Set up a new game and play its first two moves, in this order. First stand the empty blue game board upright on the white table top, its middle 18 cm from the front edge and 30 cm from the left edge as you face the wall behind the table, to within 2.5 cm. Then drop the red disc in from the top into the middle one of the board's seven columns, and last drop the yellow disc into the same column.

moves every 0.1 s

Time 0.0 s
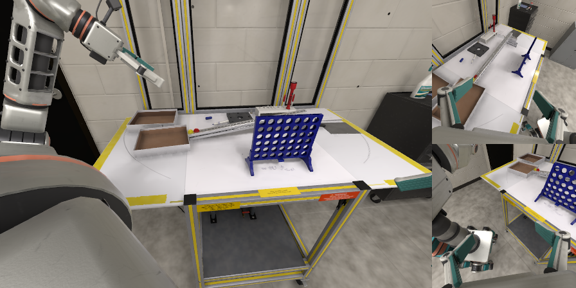C534 R577564289435566537543492590144e641575204 L454531387566567535544504410144e380560337

L500500500500500500492
L504503500500501498500
L511508500501502496474
L524516502502503493500
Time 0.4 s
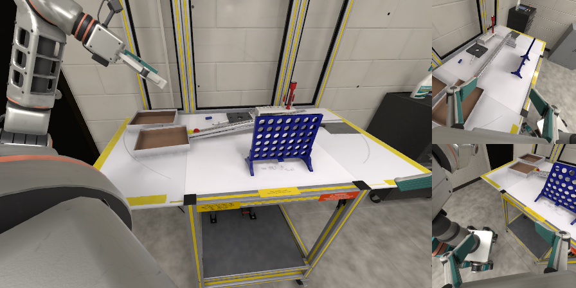C534 R577564289435566537543492590144e641575204 L456532387568565535543504410119e380562337

L538524504503504490469
L551527505503506489500
L560528507503507490476
L565524508502507492500e526525513
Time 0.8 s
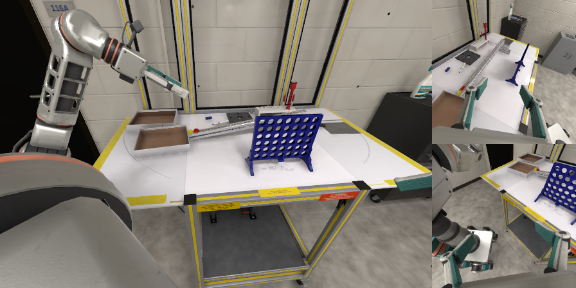C534 R577564289435567537543492590144e641575204 L473541389576556532537502407081e386573339

L568521509501507495479
L569517509501507497500
L569515510500507500490e531493525
L569513509500507502500e538489529
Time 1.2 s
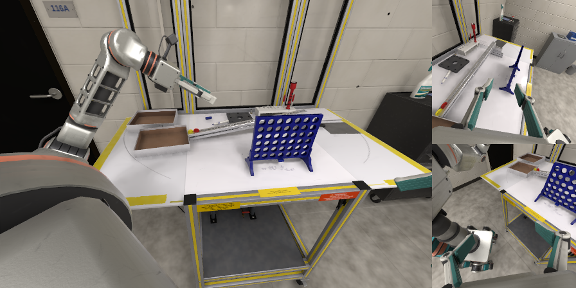C534 R577564289435567537543492590144e641575204 L495547392579555526530501405058e394574345

L568511509499507505500e547488532
L568510509499506507500e555487533
L569508508498506509500e562485532
L570508507498506510500e569481530
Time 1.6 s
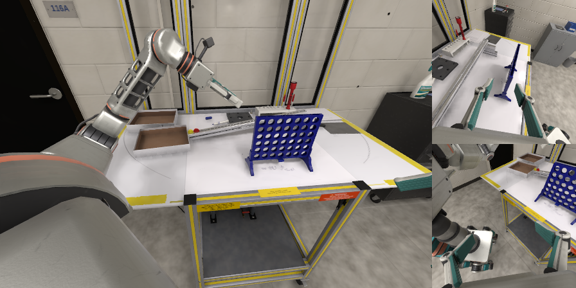C534 R577564289435567537543492590144e641575204 L518550395576562518522501403058e411570356

L570508506498507512500e572476526
L569508505498506514500e573472521
L566507504497506515500
L560506502497505514500
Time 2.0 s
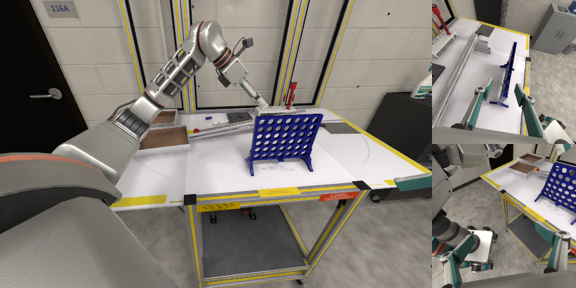C534 R577564289435567537543492590144e641575204 L540553397567574510514500401058e435561364

L551505501498505513500
L539504501499503510500
L526503501499502507500
L515502501500501504500
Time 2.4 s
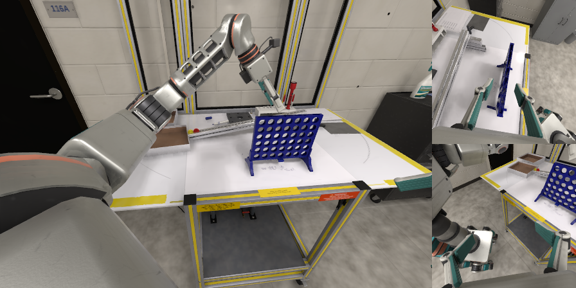C534 R577564289435566537543492590144e640575204 L553555397558581506510500400058e452552365

L508501500
L504500500500500501500
hold
hold
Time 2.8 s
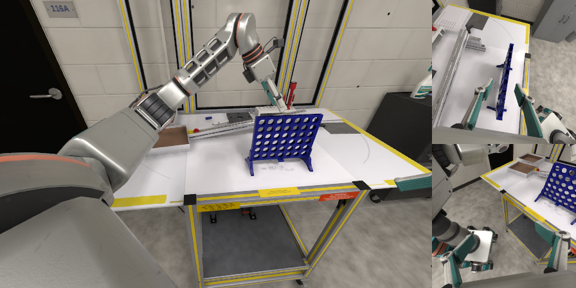C534 R577564289435566537543492590144e641575204 L554555397557582505510500400058e455550365

hold
L505505499500500500495
L511511498500500500488
L519521498
L524528498
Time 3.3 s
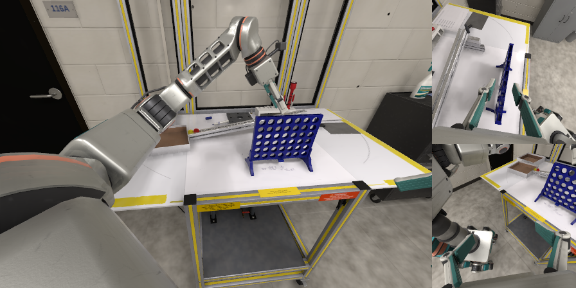C534 R577564289435566537543492590144e641575204 L557558396557582505510500400046e457552364

L524533500
L521535501
L517532501e511521496
L513525501
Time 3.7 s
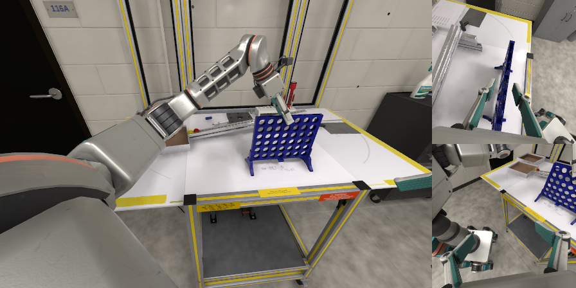C534 R577564289435566537543492590144e641575204 L564569396557582505510500400046e461558363

L508515500
hold
hold
L500501500500500500460
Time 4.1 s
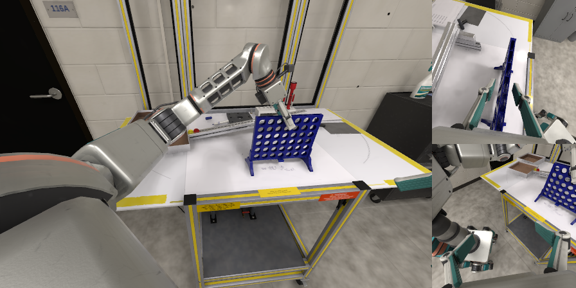C534 R577564289435566537543492590144e641575204 L567572396557582505510500400046e462560363

L500501500500500500460
L500501500500500500460
L500500500500500500460
L500500500500500500480
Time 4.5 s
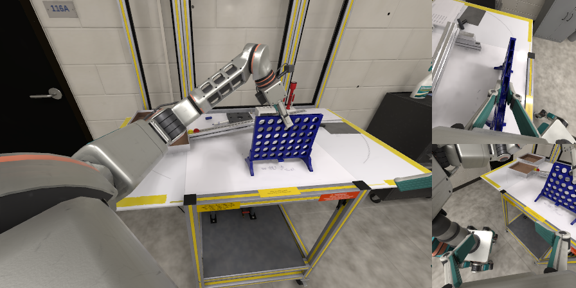C534 R577564289435566537543492590144e641575204 L567573396557582505510500400013e462561363

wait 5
L499494500
L497488500
L489481499
L478479498
